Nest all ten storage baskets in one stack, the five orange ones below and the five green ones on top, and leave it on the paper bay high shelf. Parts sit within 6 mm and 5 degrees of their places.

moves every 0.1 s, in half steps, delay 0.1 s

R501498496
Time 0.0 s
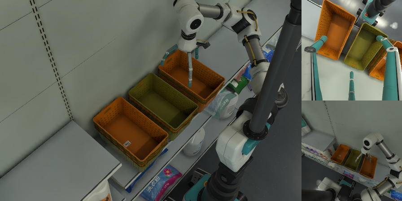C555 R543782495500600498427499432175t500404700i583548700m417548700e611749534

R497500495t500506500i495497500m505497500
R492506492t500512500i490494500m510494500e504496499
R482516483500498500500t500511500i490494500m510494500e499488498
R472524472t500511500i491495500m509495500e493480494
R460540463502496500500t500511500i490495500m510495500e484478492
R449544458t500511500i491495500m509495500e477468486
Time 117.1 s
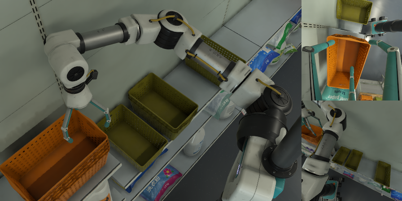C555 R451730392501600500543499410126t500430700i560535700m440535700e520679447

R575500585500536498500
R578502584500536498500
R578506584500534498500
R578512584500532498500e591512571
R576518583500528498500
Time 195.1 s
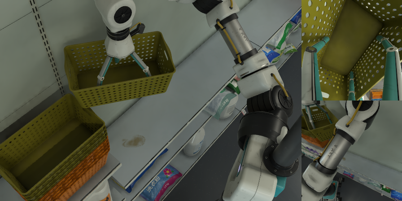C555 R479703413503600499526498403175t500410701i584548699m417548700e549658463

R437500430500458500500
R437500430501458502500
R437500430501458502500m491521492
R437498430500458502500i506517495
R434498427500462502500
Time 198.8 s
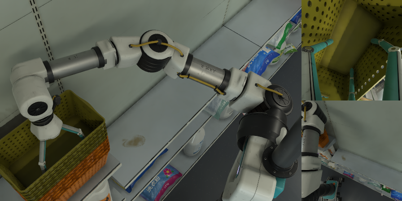C555 R431734367502600500573499431137t500427700i565538699m434538700e506674416

Rt500502500i497498500m504498500
R501494496t500513500i483490501m516490501
R503486497t500501500i499499500m501499500
R503470497i504502500m497502500
R503454497
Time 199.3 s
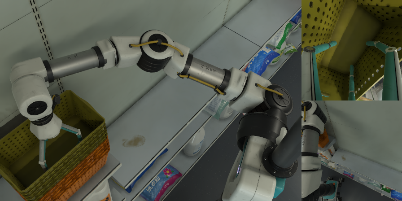C555 R431733367502600500573499431119t500434700i556533700m443533700e506673416

R502436499
R501420496
R501410494
R502404492
R502410490
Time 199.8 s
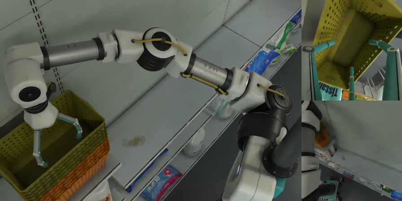C555 R431718367502600500573499431127t500430700i561535700m440535700e507667412

R502420492
R502438492
R501456494
R501472494
hold
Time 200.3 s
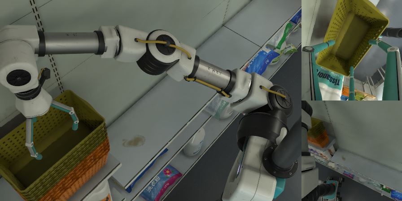C555 R431703366502600500573499431127t500430700i561535700m440535700e508661403

R503494497
hold
hold
R508498500t500493500i505503500m494503500
R517498506500502500500t500488500i510506500m489506500
R529500516500504500500t500484500i514508500m486508500
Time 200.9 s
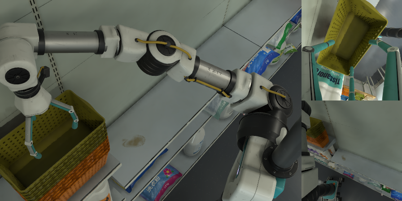C555 R431702366502600500573499431131t500428700i562536700m438536700e509660403

R541500525500508500500t500484500i514508500m486508500
R555502535500510500500t500487499i512507499m488507499
R568500542500512500500t500493500
R580500549500514500500t500497500e548486603
R590498552500516500500
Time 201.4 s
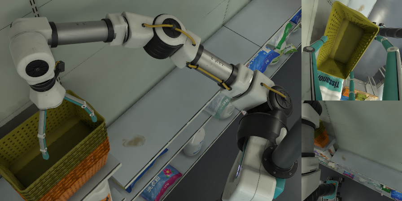C555 R440703373502600501569499427175t500404699i583548699m417548699e514658418

R595498555500518500500
R593498555500518498500
R589500554500518498500
R588502551500518498500
R589504549500518498500
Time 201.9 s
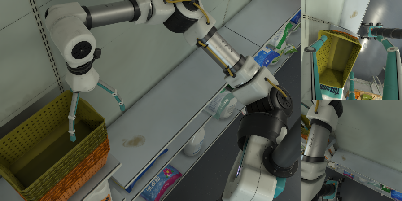C555 R460703386501600501558500419175t500404699i583548699m416548699e527656440

R590502552499516498500
R589500554499516498500
R587500555500518498500
R584500552500516498500
R579500547500516498500
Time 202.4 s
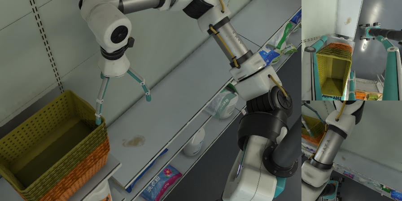C555 R479704399501600500547500412175t500404699i583548699m416548699e542657457

R567500538500512498500
R555500528500510498500
R539500518500508498500
R528500511e530504518
R516500504
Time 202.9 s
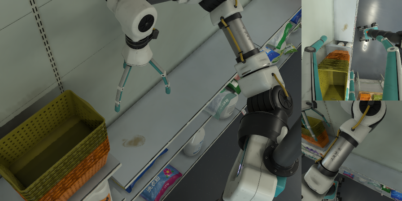C555 R493704408501600500539499408175t500404699i583548699m416548699e554659466

hold
hold
hold
hold
hold
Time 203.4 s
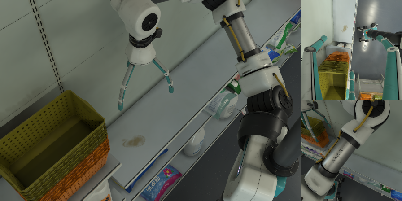C555 R495704409502600500538499407175t500404699i583548699m416548699e556659467

hold
hold
hold
hold
hold
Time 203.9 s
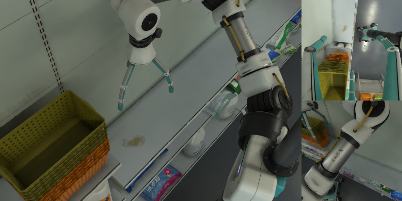C555 R495704409502600500538499407175t500404699i583548699m416548699e556659467

hold
hold
hold
hold
hold
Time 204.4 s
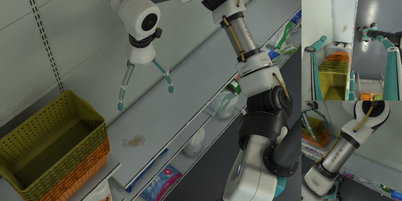C555 R495705409502600500538499407175t500404699i583548699m416548699e556659467

done
